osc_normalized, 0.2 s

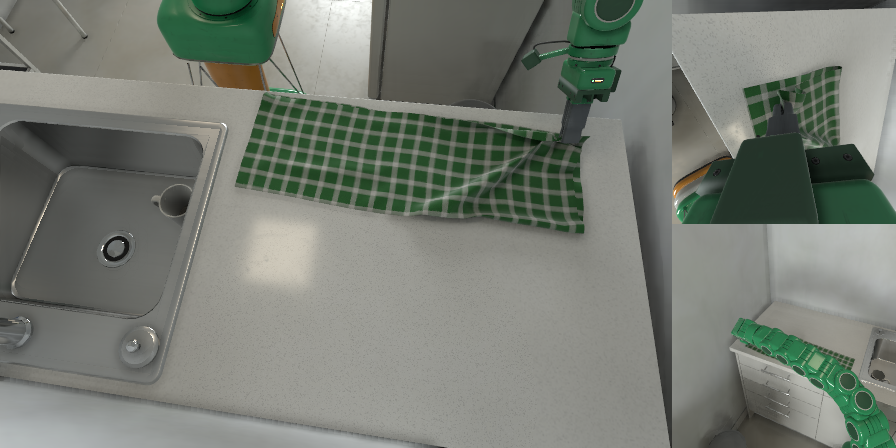R 834 -408 955, 13 -57 -81, -3 -82 57, 2. Camera 491 -854 1564, -9 34 -93, 99 13 -5

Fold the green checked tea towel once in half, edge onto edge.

[0.019, 0.024, -0.095, -0.021, 0.006, 0.031, 0.94]
